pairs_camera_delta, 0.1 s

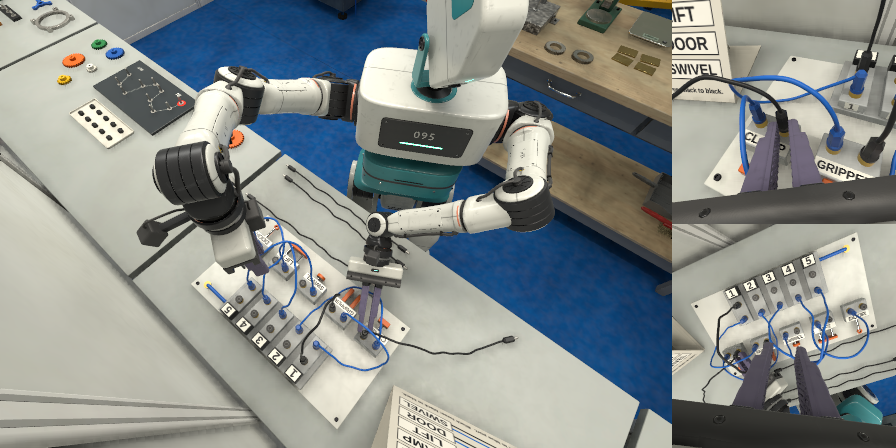R -138 64 598, 8 46 88, -34 -82 46, 27. L 73 254 838, -14 98 14, -98 -16 9, 13. Base. Camera 1767, 0 -49 -87

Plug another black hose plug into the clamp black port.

R: position x=+0 y=+0 z=+0 | L: position x=+0 y=-1 z=-4 rotation rx=+0.1 ry=+0.0 rz=+0.0 grip=-12 | base forward=+0 left=+0 turn_left=+0.0
